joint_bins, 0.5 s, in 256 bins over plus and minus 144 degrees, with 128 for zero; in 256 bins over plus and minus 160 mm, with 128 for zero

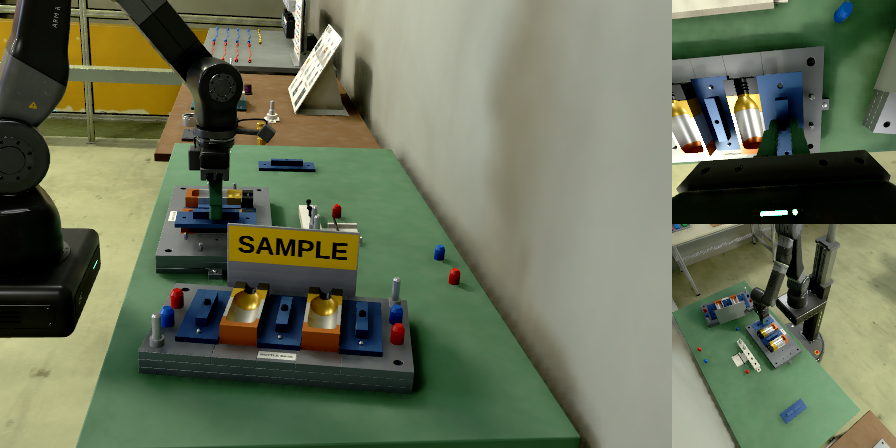R joints -21 24 116 0 40 21, 384 52 950, 0 0 -100, 0 -100 0, 16. Torso joints 487. Base. Camera 423 -1146 1412, 13 92 -37, 99 -12 6

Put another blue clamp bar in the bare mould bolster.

128 128 128 128 128 128 0 128 128 128 128
